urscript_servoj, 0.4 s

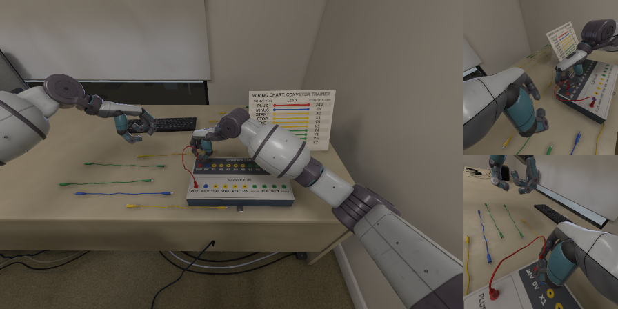R joints 79 21 -56 95 59 -63 21, 732 142 103, -20 29 -94, 75 66 4, 0, tips 25 44 133, 27 69 135, 8 56 79. L joints 86 65 -54 96 104 -63 -7, 727 326 211, -22 -31 -93, -82 57 0, 12, tips 24 -35 133, 26 -82 135, 8 -54 93. Torso joints 412. Base. Head 0 45. Camera 226 0 625, 71 0 -71, 0 -100 0
servoj([1.3831, 0.3650, -0.9759, 1.6496, 1.0280, -1.1067, 0.3728]) # right
rq_move(255) # right
set_thumb([0.025, 0.044, 0.133]) # right
set_index([0.027, 0.069, 0.135]) # right
set_middle([0.008, 0.056, 0.079]) # right
servoj([1.5092, 1.1402, -0.9494, 1.6709, 1.8097, -1.0932, -0.1164]) # left
rq_move(229) # left
set_thumb([0.024, -0.035, 0.133]) # left
set_index([0.026, -0.082, 0.135]) # left
set_middle([0.008, -0.054, 0.093]) # left
set_torso([0.412])
set_base([0.000, 0.000, 0.0000])
set_head([-0.0009, 0.7868])

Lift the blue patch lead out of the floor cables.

servoj([1.3734, 0.3677, -0.9891, 1.6400, 1.0210, -1.0833, 0.3676]) # right
set_thumb([0.027, 0.062, 0.123]) # right
set_index([0.031, 0.052, 0.125]) # right
servoj([1.5081, 1.1403, -0.9497, 1.6706, 1.8101, -1.0926, -0.1173]) # left
set_thumb([0.025, -0.036, 0.133]) # left
set_middle([0.008, -0.055, 0.092]) # left
set_base([0.000, 0.000, 0.0002])
